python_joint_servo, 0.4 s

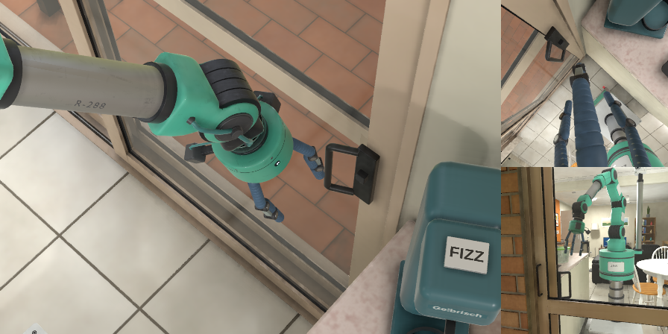R joints 23 -10 47 94 1 32 -18, 635 -252 1082, 27 -11 -96, -11 -99 8, 88. Torso joints 155. Camera 180 -670 2204, 34 37 -86, 67 -74 -5
arm.servo_j([0.397, -0.171, 0.821, 1.640, 0.010, 0.553, -0.307])
arm.gripper.move(0.088)
torso.move(0.155)

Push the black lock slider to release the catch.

arm.servo_j([0.415, -0.315, 0.966, 1.788, -0.014, 0.086, -0.211])
arm.gripper.move(0.017)
